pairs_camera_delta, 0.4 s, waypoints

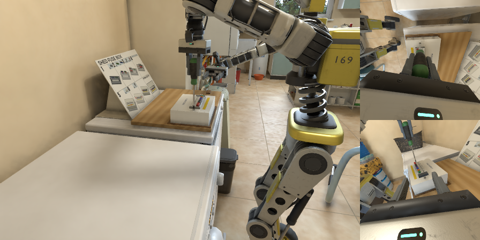R 153 -212 1204, -44 48 -76, -90 -17 41, 60. L 54 -184 918, 1 92 39, -87 -19 46, 29. Base. Camera 1277, -1 -92 -39

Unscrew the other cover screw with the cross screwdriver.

L: position x=+0 y=-3 z=-1 rotation rx=+0.2 ry=+24.4 rz=+10.4 grip=-10 | base forward=+0 left=+0 turn_left=+0.0
